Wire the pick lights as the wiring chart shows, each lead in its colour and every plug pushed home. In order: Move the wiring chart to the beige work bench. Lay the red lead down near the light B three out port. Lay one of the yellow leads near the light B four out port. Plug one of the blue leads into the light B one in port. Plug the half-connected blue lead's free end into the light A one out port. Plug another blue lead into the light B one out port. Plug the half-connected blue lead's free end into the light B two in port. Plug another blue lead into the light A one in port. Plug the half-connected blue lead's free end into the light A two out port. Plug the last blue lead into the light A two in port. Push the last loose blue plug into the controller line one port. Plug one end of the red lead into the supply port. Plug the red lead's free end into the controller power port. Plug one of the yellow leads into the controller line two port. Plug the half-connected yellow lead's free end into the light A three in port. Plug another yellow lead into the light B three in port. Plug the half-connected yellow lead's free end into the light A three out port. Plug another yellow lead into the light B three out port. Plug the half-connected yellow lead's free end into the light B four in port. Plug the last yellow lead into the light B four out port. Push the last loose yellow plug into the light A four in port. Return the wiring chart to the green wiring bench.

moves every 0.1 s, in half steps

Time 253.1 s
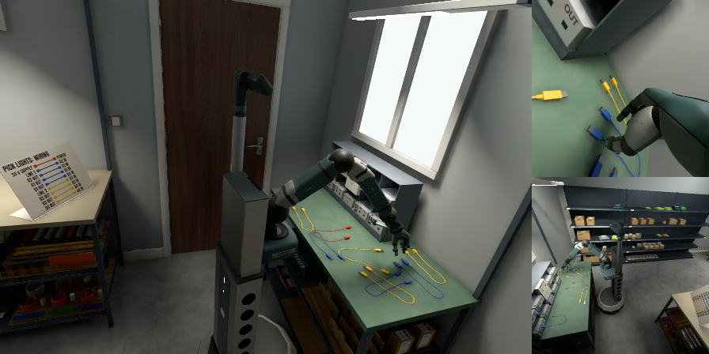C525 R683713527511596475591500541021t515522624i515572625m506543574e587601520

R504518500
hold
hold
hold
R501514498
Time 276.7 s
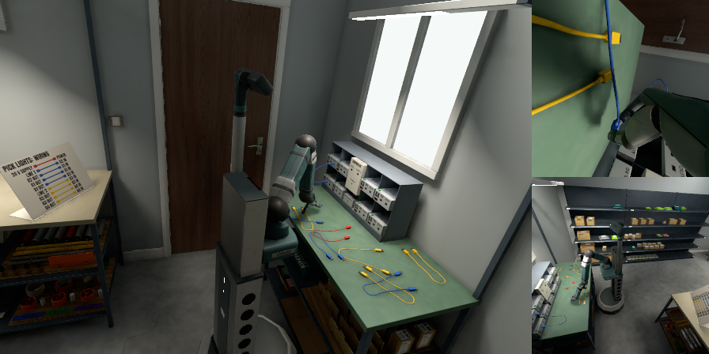C525 R603720640578557525467505594003t515533624i516559626m507544564e556602570

R473394491500494496500t501512496
R469386489504490489500t502515495i502485494
R469382489507488481500t502517494i503483493
R472380488509486473500t502519493i503481492
R475382487512486468500t503522492i504479491
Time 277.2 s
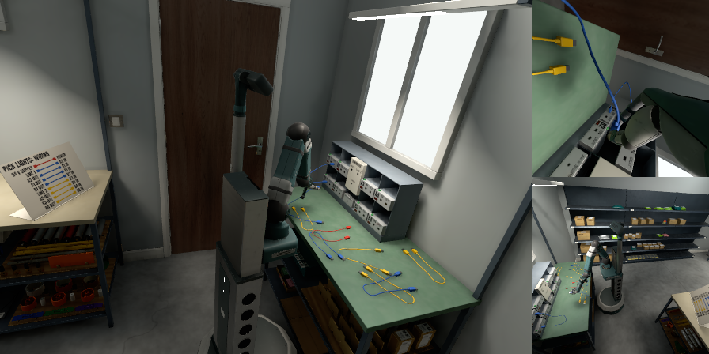C525 R594686638582544535458506591003t515533624i516558625m507545562e543585549

R477384488514486462500t503524491i504477490
R477384491515486460500
R482382491514490462500
R485380494513492466500
R490380497510494471500
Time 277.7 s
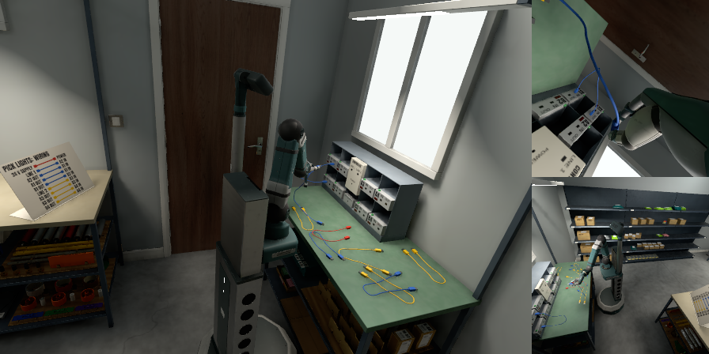C525 R589652636587509548451511586003t514534624i519558626m507545562e533578529

R496378500509496477500
R500376500507498484500t505516495i499482493
R502378501506500485500t506518494i500481492
R502382501505500487500t506517494i501483493
R500388500504500489500t504519493i503481492
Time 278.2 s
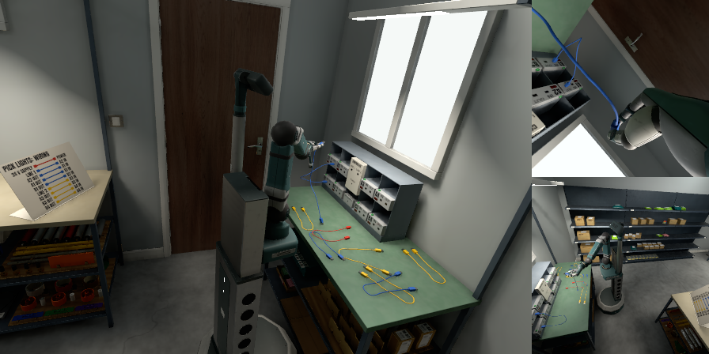C525 R588618636586491550451514586003t517533624i517558626m507545562e525577512

R499404497503500490500t503521492i503479491
R499424497504500493500t502523491i504477490
R500452500503500495500
R500474500t501517494i502483493
R500490500501500498500t501514496i499484494
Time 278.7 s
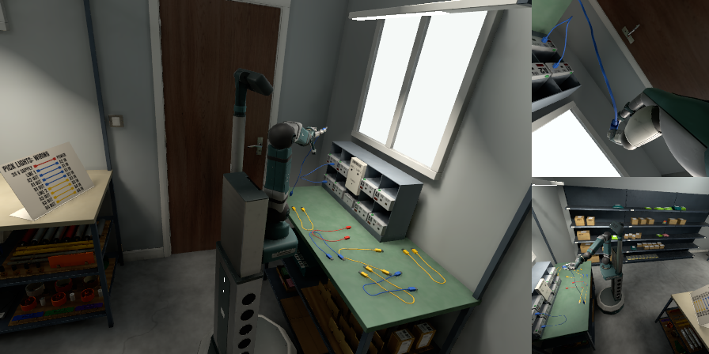C525 R588600635585485550452514587003t517534624i519558626m507545562e523577506

Rt502510497i499488496
R500500500i501489496
R500500500t501511497
hold
hold
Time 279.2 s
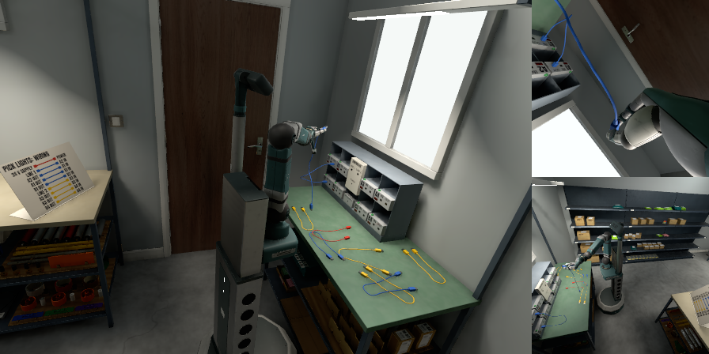C525 R588600635585484550452514587004t518533624i516558626m507545562e523577506

hold
hold
hold
hold
Rt499512497
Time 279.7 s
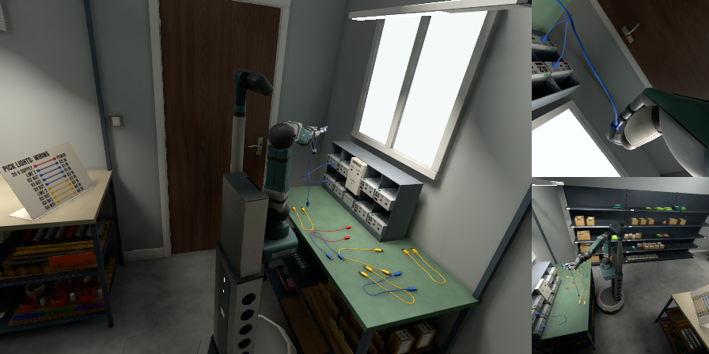C525 R588600635585484550452514587004t518532625i516558625m507545562e523577506

hold
hold
hold
hold
R534498509501506503500
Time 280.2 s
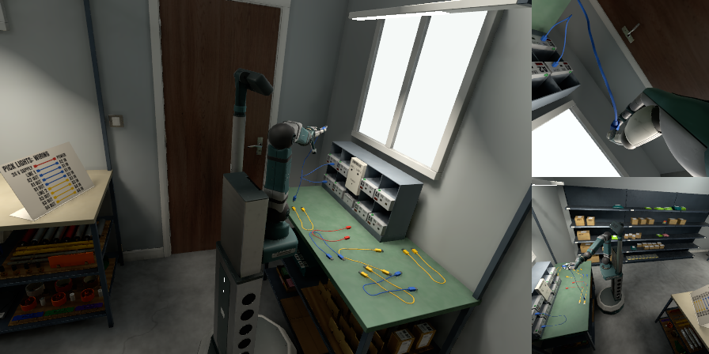C525 R588600635585484550452514587004t517533625i516559626m507545562e523577506

R569498520501512505500
R592498529503514507500t500512496i502487496
R599498529505516508500t500515495i502485495
R600504524505514508500t501517494i503483494
R595512524503514507500t501519493i503480492
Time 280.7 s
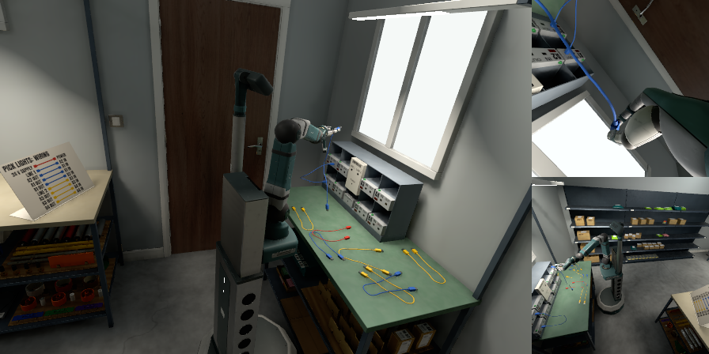C525 R611600642592489538463509592003t516533624i516559626m507545562e530577522

R572528520504510505500t502521492i504478491
R545544515t502523491i505476489
R514556511501502503500t501520492i504479491
R492566509500498504500t500513496i502486495
R473570510500494507500t500510497i502489496
